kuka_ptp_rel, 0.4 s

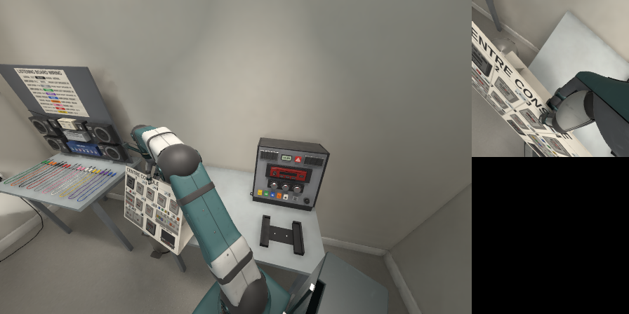R joints 8 35 70 75 64, 639 -46 287, -18 57 -80, 24 -76 -60, 0, tips 16 41 124, 19 54 124, 6 52 125. Torso joints 600. Base. Head -50 36. Camera -3 106 808, 52 -62 -58, -77 -64 0

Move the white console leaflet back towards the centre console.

PTP_REL {A1 1.33, A2 -1.33, A3 -1.54, A4 3.11, A5 -2.31}
